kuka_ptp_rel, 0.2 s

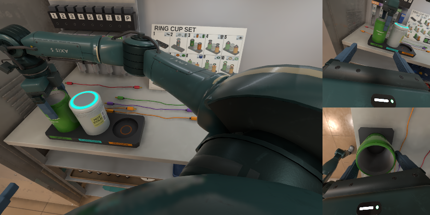R joints 85 14 -78 58 -100 96 -7, 587 -92 133, 0 0 -100, 77 -63 0, 102. L joints 48 72 -81 129 -56 -13 -61, 433 129 128, 66 -73 -18, -74 -67 0, 105. Torso joints 405. Base. Head -48 46. Camera 84 -60 484, 47 -52 -72, -74 -67 0

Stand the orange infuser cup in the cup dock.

R: PTP_REL {A1 2.44, A2 -0.34, A3 0.82, A4 -0.56, A5 1.14, A6 2.40, A7 -0.10}
L: PTP_REL {A1 -0.05, A2 0.00, A3 0.05, A4 -0.02, A5 -0.08, A6 0.03, A7 0.08}
